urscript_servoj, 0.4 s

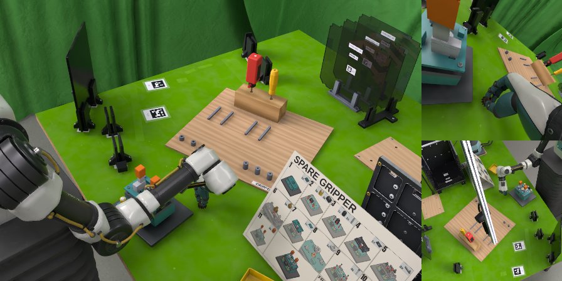R joints 24 -3 82 31 -88 -63, 509 -111 40, 0 0 -100, 38 93 0, 3, tips 15 37 124, 24 57 126, 5 53 124, -10 41 57, -21 41 51. Torso joints 383. Base. Camera -83 -826 1088, 49 57 -66, 78 -63 3
servoj([0.4200, -0.0502, 1.4231, 0.5424, -1.5445, -1.1045])
rq_move(248)
set_thumb([0.015, 0.037, 0.124])
set_index([0.024, 0.057, 0.126])
set_middle([0.005, 0.053, 0.124])
set_ring([-0.010, 0.041, 0.057])
set_little([-0.021, 0.041, 0.051])
set_torso([0.383])
set_base([0.000, 0.000, 0.0000])

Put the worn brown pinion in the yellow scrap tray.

servoj([0.3805, 0.0421, 1.6049, 0.6141, -1.6278, -0.9736])
rq_move(255)
set_thumb([0.016, 0.052, 0.118])
set_index([0.021, 0.047, 0.122])
set_middle([0.006, 0.048, 0.122])
set_ring([-0.011, 0.043, 0.055])
set_base([0.000, 0.000, 0.0002])
